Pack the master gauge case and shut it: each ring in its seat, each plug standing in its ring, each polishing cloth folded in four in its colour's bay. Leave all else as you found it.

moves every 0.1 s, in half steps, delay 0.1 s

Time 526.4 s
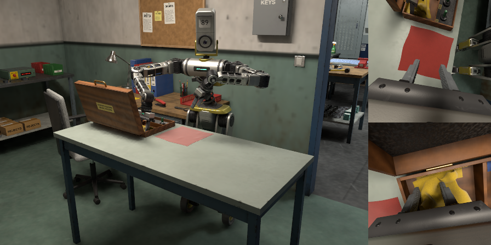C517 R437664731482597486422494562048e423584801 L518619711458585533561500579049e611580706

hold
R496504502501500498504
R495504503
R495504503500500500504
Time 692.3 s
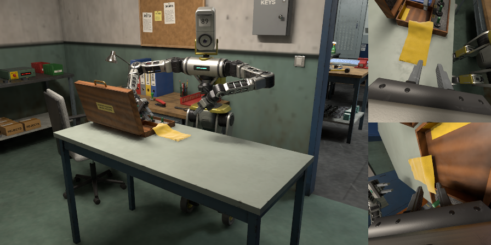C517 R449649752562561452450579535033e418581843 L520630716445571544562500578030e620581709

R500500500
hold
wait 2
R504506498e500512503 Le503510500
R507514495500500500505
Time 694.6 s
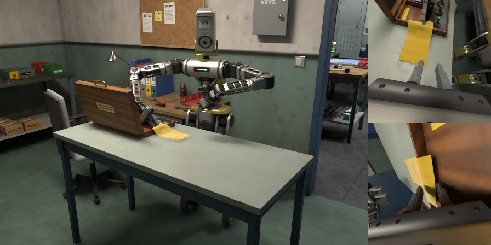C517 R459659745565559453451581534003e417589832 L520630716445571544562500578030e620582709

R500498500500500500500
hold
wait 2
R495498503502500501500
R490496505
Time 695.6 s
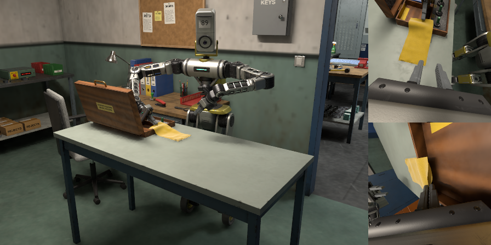C517 R457657746565560453451580535016e417588834 L520630716445571544562500578030e620582709

hold
R499502502502500501518
R496506505502498501500
R496510507503496503521
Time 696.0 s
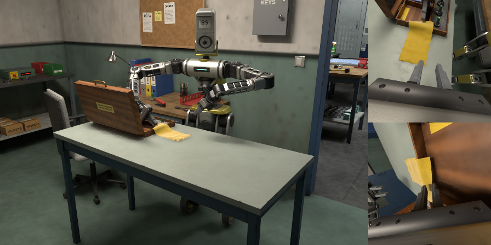C517 R456658747565561454450580535028e417588834 L520630716445571544562500578030e620582709

R502508507502492501500
R510504506500488500500
R510502504500492500500
R504502501
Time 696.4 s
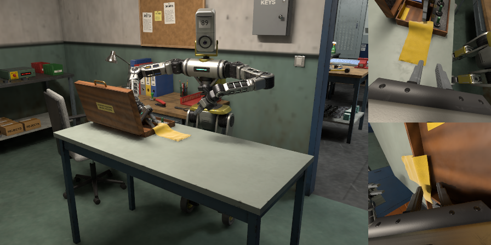C517 R457659748567561459448579532034e417589833 L520630716445571544562500578030e620582709

hold
hold
R507504492
R515506486e500500479
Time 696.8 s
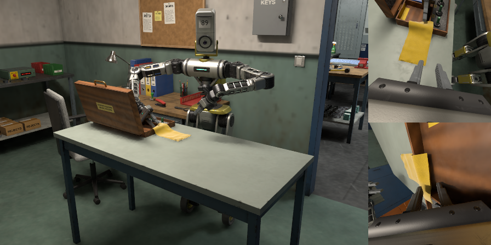C517 R458660748567562459448579532034e417589832 L520630716445571544562500578030e620582709

R520504483
R520498483500500500497
R513494490
R503490497499500502496
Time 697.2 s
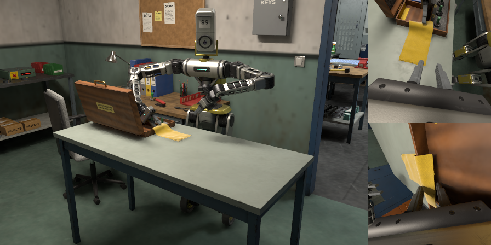C517 R462660744567562459448579532031e417589829 L520630715445571544562500578030e620582709

R499488502
R499488502500500500497
R500492500
R501496496
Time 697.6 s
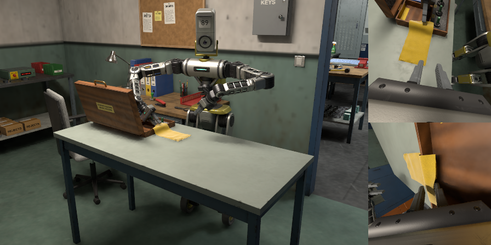C517 R462657745567562459447579532024e417588829 L520630716445571544562500578030e620582709

R504498495
R504498495
hold
R501500498500500500503
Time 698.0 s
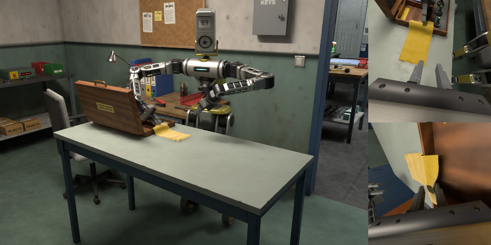C517 R462657744567562459447579532024e417588829 L520630716445571544562500578030e620582709

hold
R500500500500500500497
hold
hold
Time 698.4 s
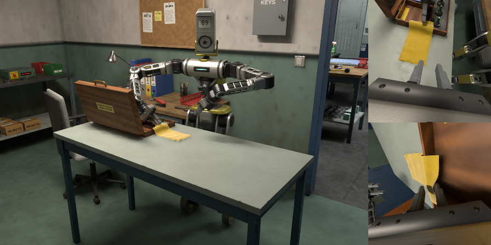C517 R462657744567562459447579532023e417588829 L520630716445571544562500578030e620582709

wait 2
R502502501500500500493
R500502503501500498487
R499502504
R497502503500500500497
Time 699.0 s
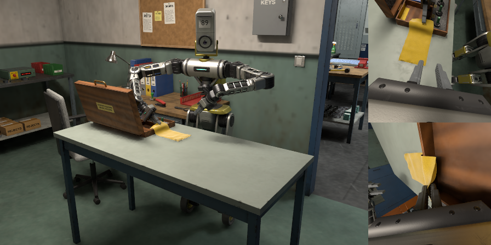C517 R462657744567562459448579533009e417588829 L520630716445571544562500578030e620582709

R496502502
R496502502
R497502503
R499502502
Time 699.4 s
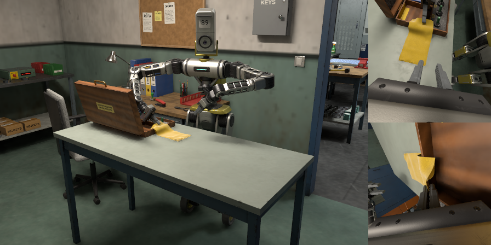C517 R462658745567562459448579532004e417588829 L520630716445571544562500578030e620582709

hold
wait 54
R497500503
R493498505499500502500
R492494506
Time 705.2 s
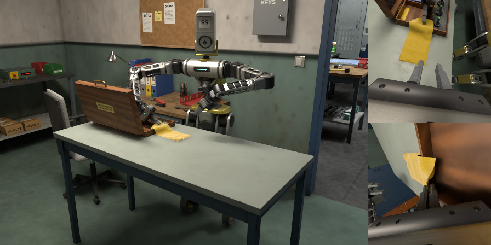C517 R461658745567562459448579532004e417588830 L520630715445571544562500578030e620582709

R492492506
R493492505
R496492502500500500495
R499494502
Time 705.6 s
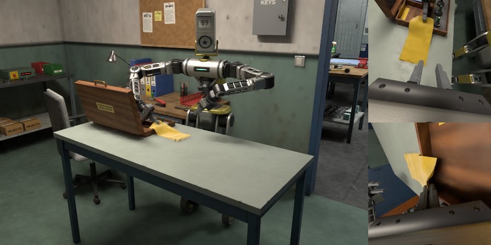C517 R460656746567562459447579532003e417587832 L520630716445571544562500578030e620582709

hold
hold
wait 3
R501492498
R501482496
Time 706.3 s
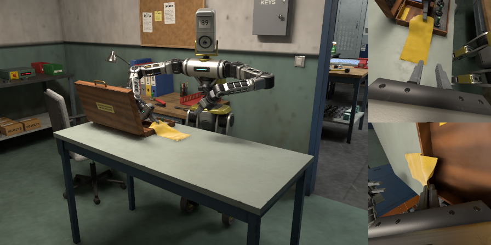C517 R460655746567562459447579532002e417587832 L520630716445571544562500578030e620582709

R504470493500502500500
R505462491500504500500
R506460490500504500500
R506462487502504501500e498478496
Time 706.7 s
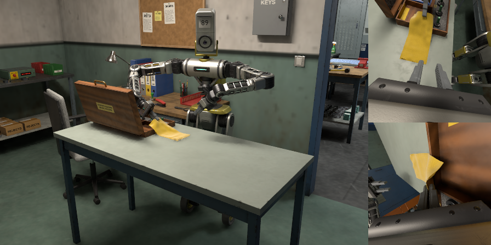C517 R461648745566562457448579533002e417584833 L520630716445571544562500578030e620582709

R508464488
R508466488502504501500
R508474491502504501500
R504482495
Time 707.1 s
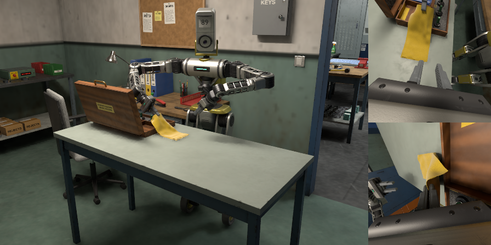C517 R462641742564563457448578535002e416580833 L520630715445571544562500578030e620582709

R503492497502500501500
hold
R500500500
hold
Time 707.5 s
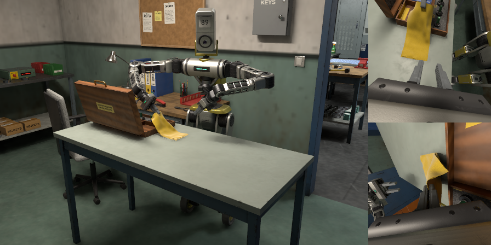C517 R463639742563564457447577536002e416579832 L520630716445571544562500578030e620582709

hold
hold
R501488496502500504500
R504474490505500510500
R506464484510500513500
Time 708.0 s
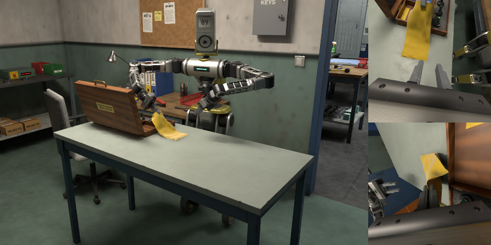C517 R463636741561567458445574538002e416577831 L520630716445571544562500578030e620581709

R509460484513502516500
R506454487513502519500e504452471
R503452487514502520500e506448468
R503450484514502520500e509450462
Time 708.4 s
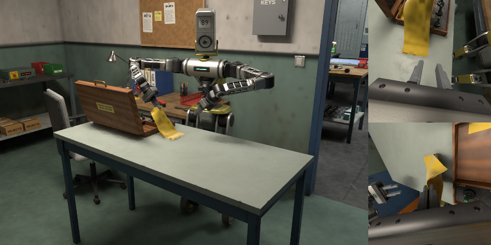C517 R464627737551578464436562545002e417568825 L520630716445571544562500578030e620582709

R503452481514500520500e512452458
R501452480514500520500e517452456
R500450482514502520500e520452459
R499448483514502520500
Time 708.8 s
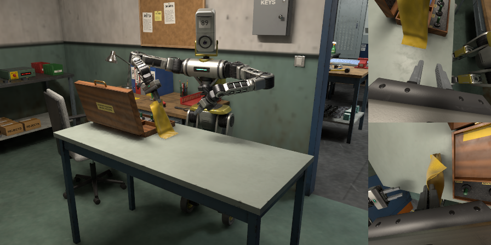C517 R464617734539588472429548551002e419560818 L520630715445571544562500578030e620582709

R499450483516502522500
R499454483516502519500
R497458485513500516500
R499468489508500512500
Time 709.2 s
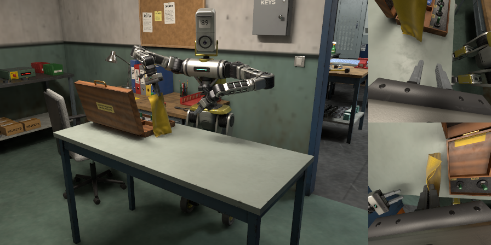C517 R464605730524596483423530557002e426548807 L520630715445571544562500578030e620582709

R502476491505500510500
R501488496503500505500
hold
hold
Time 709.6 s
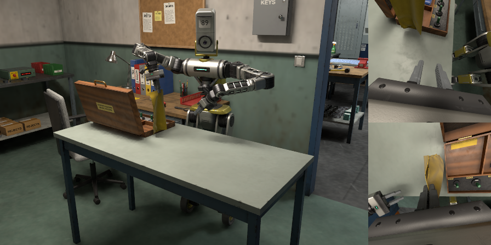C517 R464602729520597485422525557002e428545804 L520630715445571544562500578030e620582709

R500500500
hold
hold
hold
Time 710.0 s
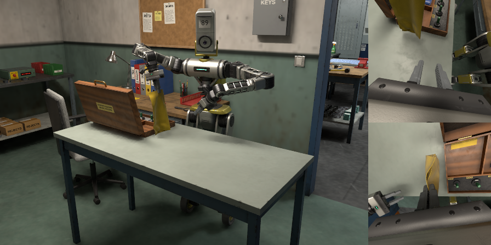C517 R464602729520597485422525557002e428545804 L520630716445571544562500578030e620582709

hold
hold
hold
R499500502
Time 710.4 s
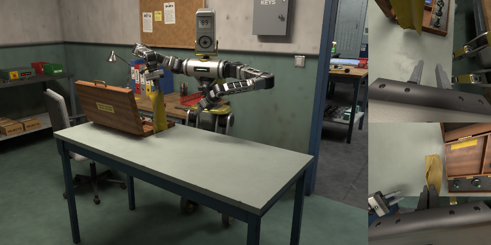C517 R464602729520597485422525557002e428546804 L520630716445571544562500578030e620582709

R492504506
R484506510500502497500
R477508517498502496500
R472508523e485506532
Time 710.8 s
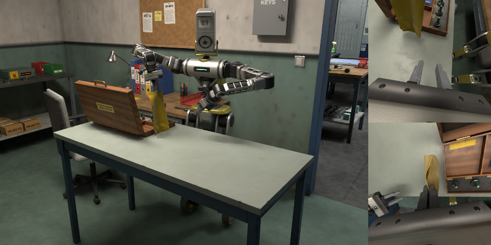C517 R461603731521596484423526558002e426547808 L520630715445571544562500578030e620582709

R469510524498500496500e486508535
R469512524498502496500
R467514527498502496500
R465514528497500497500
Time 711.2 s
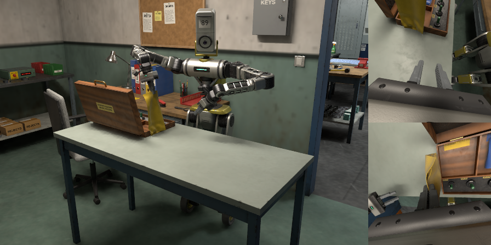C517 R454606736524596482424529558002e423550816 L520630715445571544562500578030e620582709

R467516527497500497500
R471518525498502496500
R472522523
R470524522498500499500
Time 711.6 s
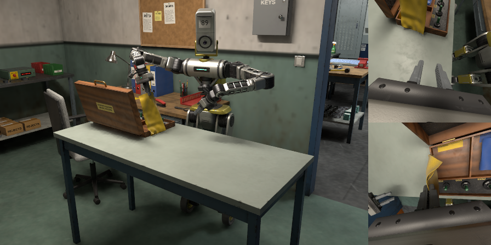C517 R447610742526595481425532558002e420555824 L520630716445571544562500578030e620582709

R470524522497500497500
R472524523
R472526523500500497500e495514527
R473526522500500497500e496512526
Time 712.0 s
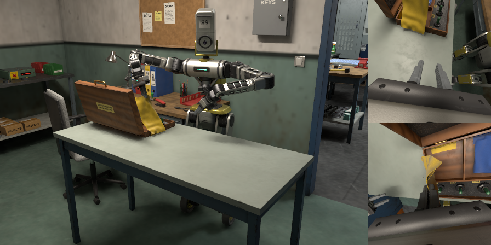C517 R442615746527594479426534558002e418558829 L520630716445571544562500578030e620582709

R473526522498500499500e498516527
R475528523498500499500e498518527
R475528520e498516524
R472530521
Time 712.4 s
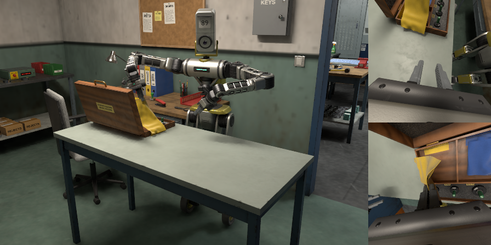C517 R435621752529593478426536557002e418563836 L520630716445571544562500578030e620582709

R470532522500500500500
R473530522498500499500
R473528522
R473526522
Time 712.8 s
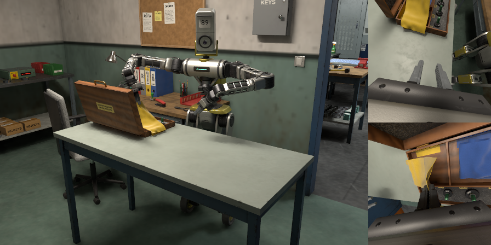C517 R429628757530593478427537557002e417566840 L520630716445571544562500578030e620582709

R473526522
R475524520
R476522519
R476518519
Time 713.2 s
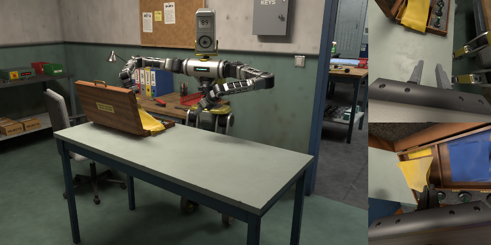C517 R423633761530593478427537557002e418569843 L520630716445571544562500578030e620582709

R478510516
R484504513
hold
R496500502
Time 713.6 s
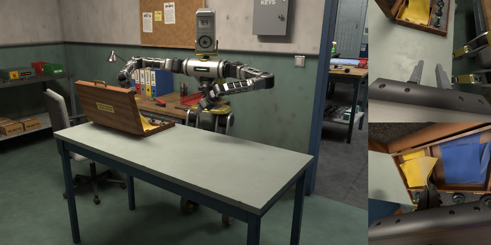C517 R420635764530593478427537557002e418570845 L520630716445571544562500578030e620582709

hold
hold
hold
hold
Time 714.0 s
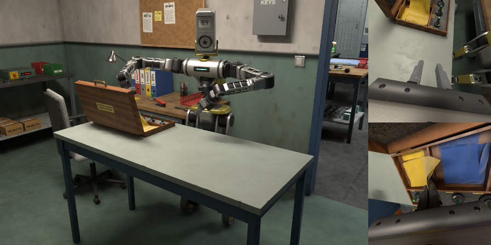C517 R419635764530593478427537557002e418570845 L520630716445571544562500578030e620582709

R508506497503500505500
R515512492508500509500
R519514487511502515500
R523516486513502519500
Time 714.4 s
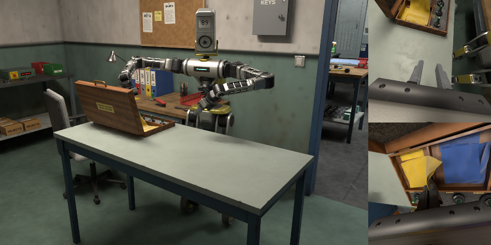C517 R422637762523596482425529559002e417569842 L520630716445571544562500578030e620582709

R527516484516502522500
R528514482517500523500
R526512483517500523500
R524510484517500520500
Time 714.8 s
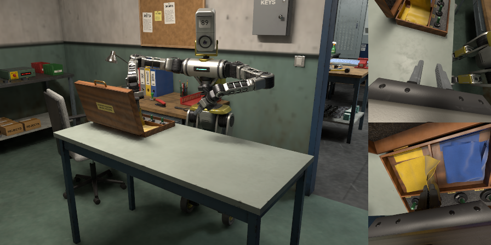C517 R428640758506600494422508562002e417565831 L520630715445571544562500578030e620582709

R526512485517500520500
R526514485517500523500
R524512484517500523500
R523512483517500520500
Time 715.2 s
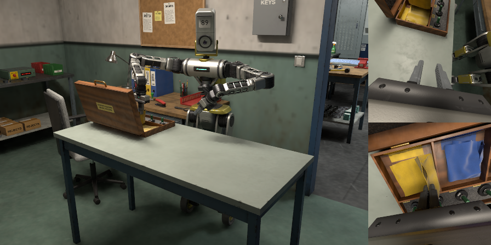C517 R434643755490599508422487561002e419562815 L520630716445571544562500578030e620582709

R523512483517500520500
R524514481517500523500
R526516483517500523500
R526516483517500523500
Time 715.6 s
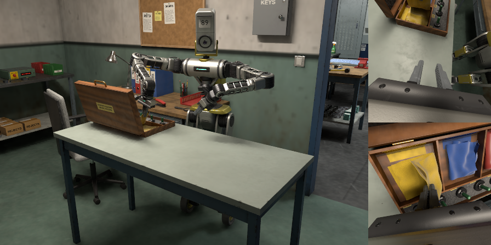C517 R438646752476595519425469559002e423562802 L520630716445571544562500578030e620582709

R524518484516500522500
R524518484517500520500
R523520486517500520500
R523524486517500520500e542542442
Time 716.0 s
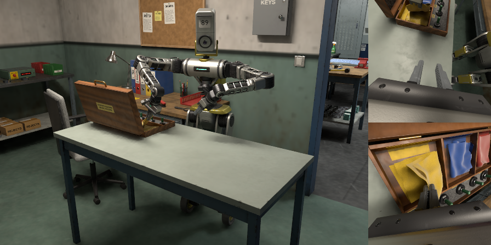C517 R444650748459585532433448553002e435565783 L520630716445571544562500578030e620582709

R523524486516500522500
R522524484514500520500
R520522486514498517500
R519518487511500515500
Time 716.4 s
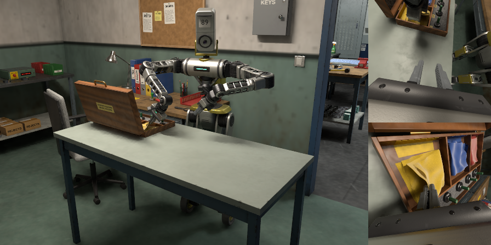C517 R449655744447574542442433546002e446574772 L520630715445571544562500578030e620581709

R515514489509500511500
R511510494506500508500
R505504497
hold
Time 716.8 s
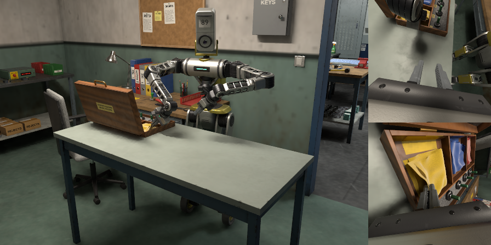C517 R452658743443568545447427543002e451578768 L520630715445571544562500578030e620581709

hold
R500506494500500497500
R499508492500500497514
R500506494500500497511
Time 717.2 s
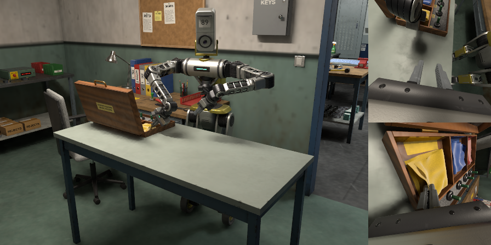C517 R451658742444569545446428543002e452579768 L520630716445571544562500578030e620581709

hold
hold
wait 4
R505490494
R512480486
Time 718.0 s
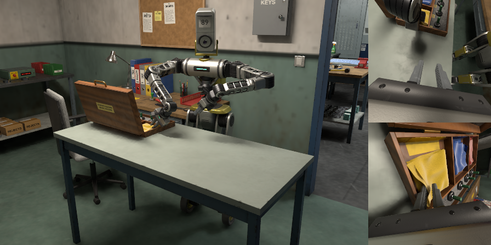C517 R451659742444570545445428543013e452579767 L520630716445571544562500578030e620581709

R516470485494500495500
R512464489491500489500
R504464495486500483500
R500470500481500479500
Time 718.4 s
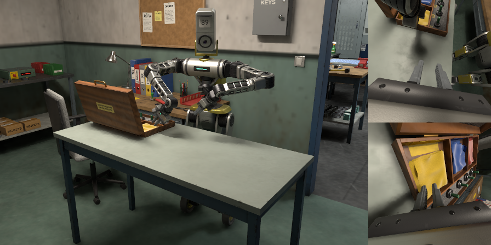C517 R454653739447573542442432546013e451575768 L520630715445571544562500578030e620581709

R495472503481500476500e449462543
R490476505481500476500e448466551
R487480510480500475500e446476556
R487484512480500475500
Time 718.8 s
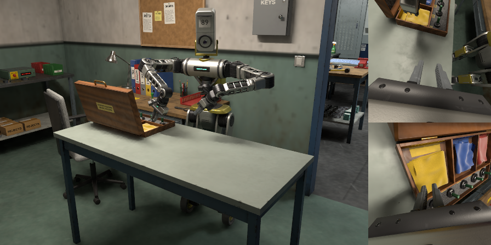C517 R453646740463588529431453555013e437566781 L520630716445571544562500578030e620582709

R485486514481500476500
R485488514481500476500
R487490515481500476500
R487490515481500476500
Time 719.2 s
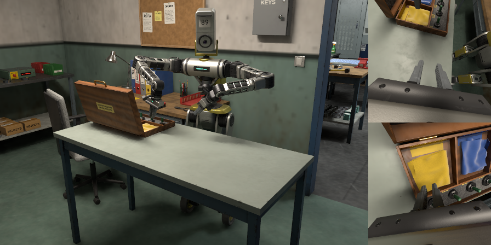C517 R450643743481597515424476560013e426565796 L520630715445571544562500578030e620581709

R488490514484500478500
R490490512484500481500
R491492508489500485500
R495496503492500491500
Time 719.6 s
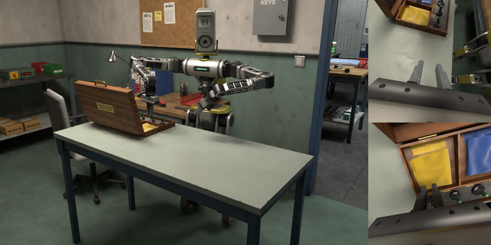C517 R447641746496600502422496562013e420566808 L520630716445571544562500578030e620581709

R497498500497500495500
hold
R499500502500500500500
hold
